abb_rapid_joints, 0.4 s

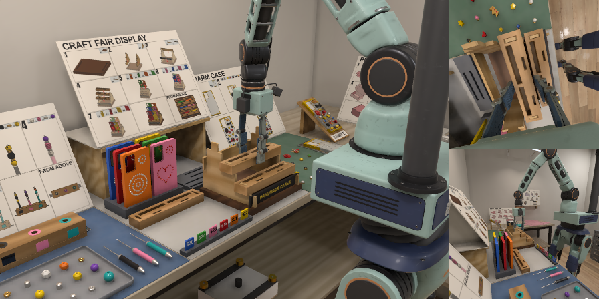R joints -4 36 -20 117 23 31 58, 452 -92 121, 0 0 -100, -100 -1 0, 51. Torso joints 439. Base. Camera -320 854 575, 64 -69 -34, -73 -68 0
MoveAbsJ [-4.2,36.0,-19.9,116.6,22.9,31.0,57.7], vmax, fine, tool0;
g_MoveTo 51.4;
Set_torso [439.4];
Set_base [0.0,0.0,0.0];

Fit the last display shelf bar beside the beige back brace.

MoveAbsJ [-5.1,34.1,-21.0,116.8,22.0,32.6,58.5], vmax, fine, tool0;
g_MoveTo 59.7;
Set_base [0.0,-0.2,0.0];
